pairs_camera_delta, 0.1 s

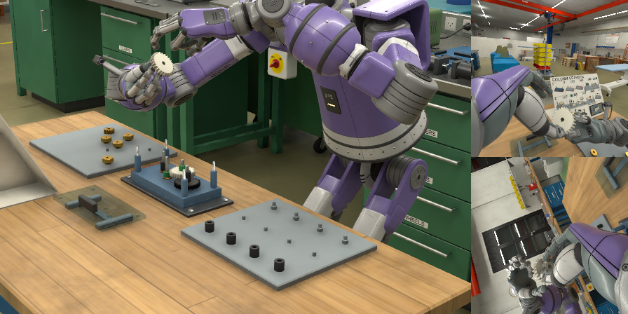R -165 -182 1614, 60 -47 -65, -8 78 -63, 18, tips 15 30 124, 24 61 125, 6 65 125, -10 43 55. L -121 -221 1563, -57 48 66, 80 17 57, 67, tips 15 -6 125, 24 -88 126, 6 -88 125, -10 -41 66. Base. Camera 662, 1 -94 -34

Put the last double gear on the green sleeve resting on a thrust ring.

R: position x=+2 y=-1 z=-2 rotation rx=-0.2 ry=+1.0 rz=-1.2 grip=-15 thumb thumb_x=+0 thumb_y=+11 thumb_z=-3 index index_x=+0 index_y=-3 index_z=-1 middle middle_x=+0 middle_y=-7 middle_z=-3 ring ring_x=+0 ring_y=+0 ring_z=+0 | L: position x=+0 y=+0 z=+0 grip=+1 thumb thumb_x=+0 thumb_y=+0 thumb_z=+0 index index_x=+0 index_y=+0 index_z=+0 middle middle_x=+0 middle_y=+0 middle_z=+0 ring ring_x=+0 ring_y=+0 ring_z=+0 | base forward=+0 left=+0 turn_left=+0.0
